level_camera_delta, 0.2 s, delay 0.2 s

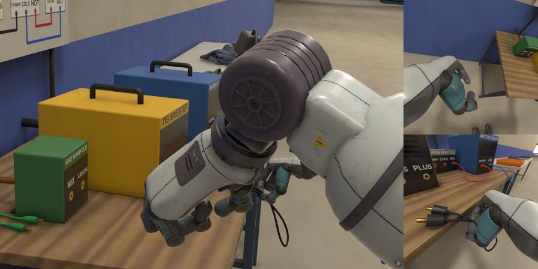R 195 598 1510, -50 86 -6, -25 -8 96, 0, tips 25 45 133, 28 66 135, 9 54 80. L 22 293 656, 28 74 61, 91 -40 7, 13, tips 24 -35 133, 26 -82 135, 9 -55 93. Base. Camera 1382, 1 27 96, 100 -5 0

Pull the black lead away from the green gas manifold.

R500494500500500499500t502520489i504480488m500502499 L500500500500500500501t500500500i500499500m500500500 B500500500
